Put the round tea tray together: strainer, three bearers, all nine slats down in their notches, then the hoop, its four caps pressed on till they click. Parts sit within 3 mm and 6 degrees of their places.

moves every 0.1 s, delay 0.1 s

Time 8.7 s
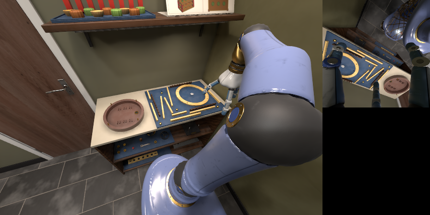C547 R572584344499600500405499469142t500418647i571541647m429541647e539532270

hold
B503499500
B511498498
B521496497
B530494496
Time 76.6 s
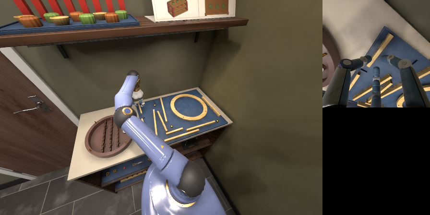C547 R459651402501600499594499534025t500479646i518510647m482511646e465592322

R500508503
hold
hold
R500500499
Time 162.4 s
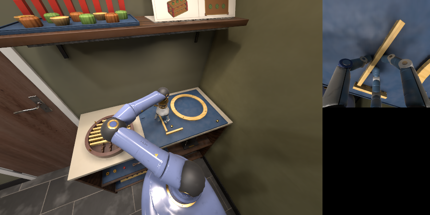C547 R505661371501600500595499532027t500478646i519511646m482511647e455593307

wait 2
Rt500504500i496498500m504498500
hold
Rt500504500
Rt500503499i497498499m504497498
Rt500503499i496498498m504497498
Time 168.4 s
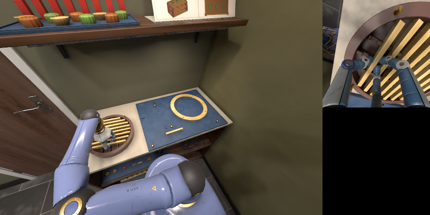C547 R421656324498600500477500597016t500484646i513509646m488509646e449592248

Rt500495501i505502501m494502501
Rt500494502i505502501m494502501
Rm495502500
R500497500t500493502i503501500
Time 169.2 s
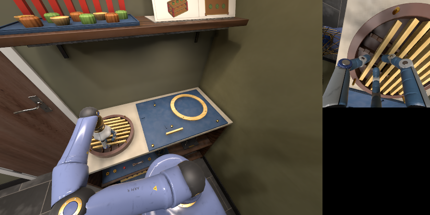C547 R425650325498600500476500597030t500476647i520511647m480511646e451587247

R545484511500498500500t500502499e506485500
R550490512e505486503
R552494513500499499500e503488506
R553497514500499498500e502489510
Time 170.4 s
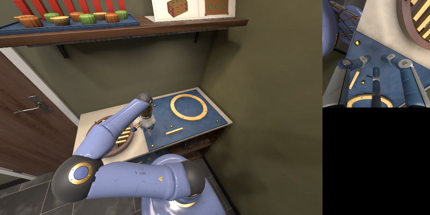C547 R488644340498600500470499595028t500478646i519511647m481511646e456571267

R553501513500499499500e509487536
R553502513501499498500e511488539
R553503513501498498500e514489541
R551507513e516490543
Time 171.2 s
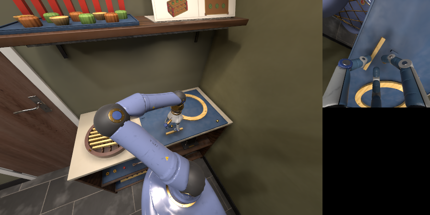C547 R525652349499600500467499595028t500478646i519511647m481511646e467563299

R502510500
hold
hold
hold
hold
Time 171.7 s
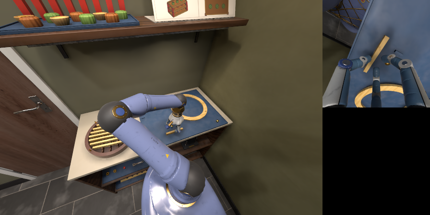C547 R525654349500600501467499595028t500478646i519511647m481511646e467564300

R500507500500499499500
R500513499
R500515499
R501512499
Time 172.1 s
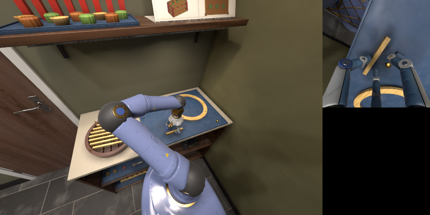C547 R525658349500600500467500594028t500478646i519511647m481511646e467565301

R501508500
R500503500
hold
hold
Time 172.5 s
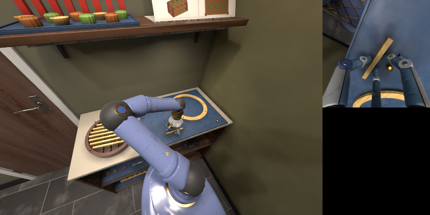C547 R525661349501600501467500594028t500478646i519511647m481511646e467566302

R500500500
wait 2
Rt500504500i496497500m504498500
hold
Rt500504500m504497500
Rt500503499i496498498m504498498
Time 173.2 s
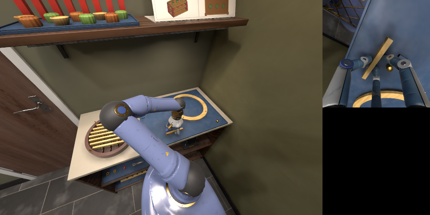C547 R525661349501600501467500594021t500482646i516509647m484510647e467566302

Rt500503499i495497498m504497498
Rt500503499
Ri498498499
Rt500503499
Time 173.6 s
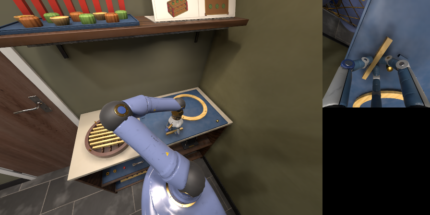C547 R525661349501600501467500594015t500483646i512508645m487508645e467566302

Rt500504499
Rm500498500
hold
R500496500e498501498
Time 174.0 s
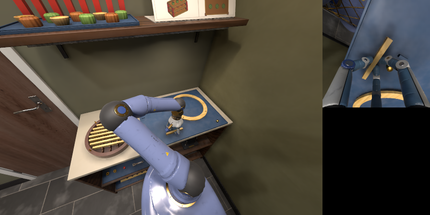C547 R525661349501600501467500594015t500483647i512508645m487508645e467566302

R500489500e498499495
R498478499t500502498i498498499m502498499e498494487
R494466498e498490479
R483462494500501500500e493493468
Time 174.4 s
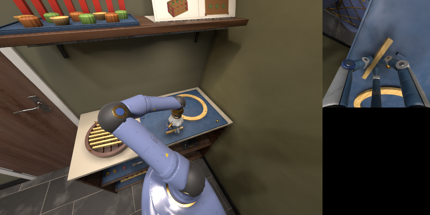C547 R525654348501600501467499594015t500483646i512508645m487508645e466564297

R468465490e486499458
R456474486500502500500e482506453
R450483484e483510452
R448491483e485514454
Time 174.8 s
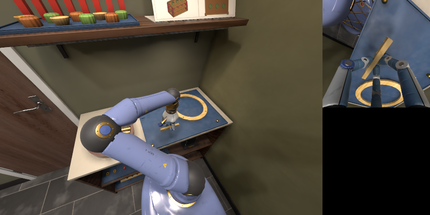C547 R511641344501600502469499595015t500482646i512508645m488508645e460566278

R447496483499501501500e488516457
R446498483499502501500e490516460
R445499483499502501500e493516462
R445499483e495516465
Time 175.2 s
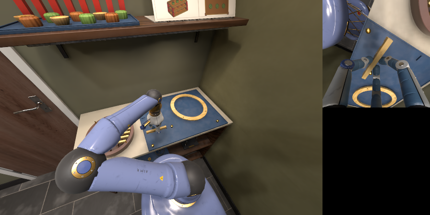C547 R489639337501600501470499596015t500482646i512508645m488508645e455573261

R446500484500502501500e497516468
R447500484t500503500i500498500m500498500e499514472
R446501483e500513476
R445501483499501502500e500513479
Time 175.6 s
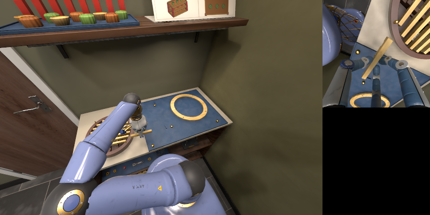C547 R467639331502600502472499596015t500482646i512508645m487508646e454579248

R446501483499502501500e499513483
R446501483500502501500t500502499e499512486
R445502483i501498500m499499500e499511489
R445504483500501502500t500501499e498511493
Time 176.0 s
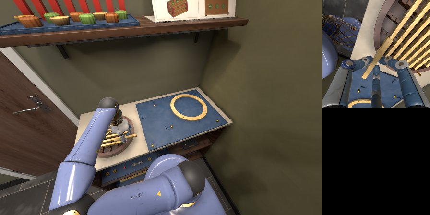C547 R444639324502600502475499597015t500482647i512508646m487508646e453585242

R447507483499502502500i501500500m499500500e497511497
R457511486t500502499e496511499
R473516491t500503499i499499499m501499499
R488515496i498498499m502498499
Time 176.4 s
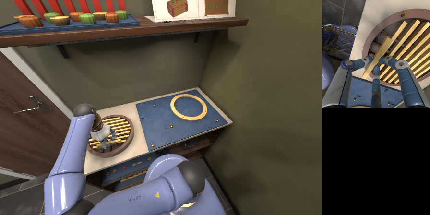C547 R425643318501600501476499597016t500482647i513508646m487508646e452590241

R496509499t500503499
hold
hold
hold
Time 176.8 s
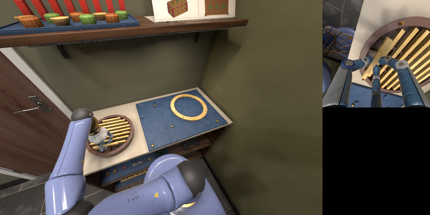C547 R423646317500600501476499597015t500482646i512508645m488508645e452591241

hold
R500507500
R500514500500501501500
R500519499
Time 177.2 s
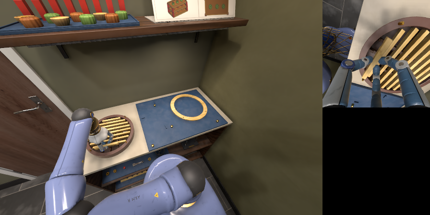C547 R423648317500600501476499597015t500482646i512508645m488508645e451592241

R500518500e497511500
R500515500
R500512500
R500508500
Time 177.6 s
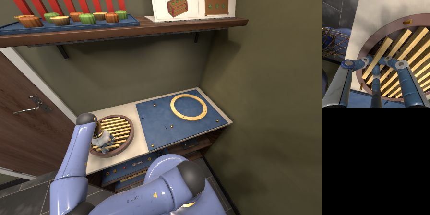C547 R423655317499600501477499597015t500482647i512508645m488508645e451595240

R500504500
R500502500
hold
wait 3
Rt500502500i499499500m501499500
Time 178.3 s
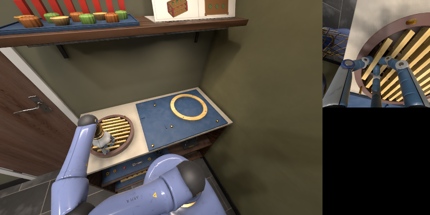C547 R423656317499600501477499597014t500483646i512508645m488508645e451595240

Rt500499500i499500500m501500500
Ri501500500m499500500
Rt500498500i502500500m498501500
Rt500497500i503501500m497501500
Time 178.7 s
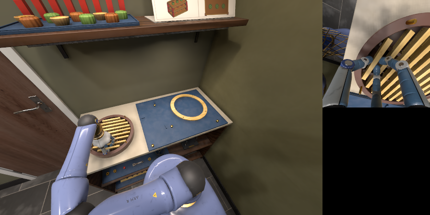C547 R423656317499600501477499597016t500482646i512509646m488509646e451595240

Ri503501500m497501500
Rt500496501
Rt500496501
R501499500t500495502
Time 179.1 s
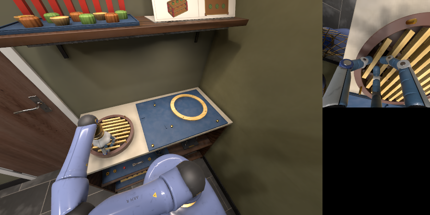C547 R423656317499600501477499597020t500481645i515510646m485510645e451595240

R500495500
R500493499
R500494499t500497501
hold
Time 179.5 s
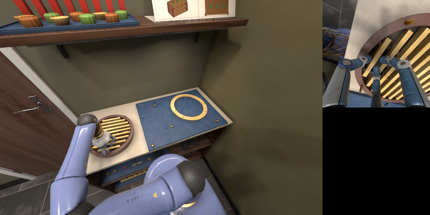C547 R423655317499600501477499597023t500477647i515510646m485510646e451594240

Rt500501500
Rt500502499i502501500m499500500
Rm498501500
Rt500501500i503501501m498501501
Rm498501501
hold
R503495502500499500500
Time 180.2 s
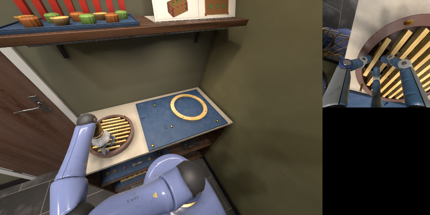C547 R423654317499600501477499597026t500479647i518511647m482511646e451594240

R506486505500497500500m499500500
R514481513500494500500e500489509
R526483525500490499500e498488517
R535488533500487500500e496488524
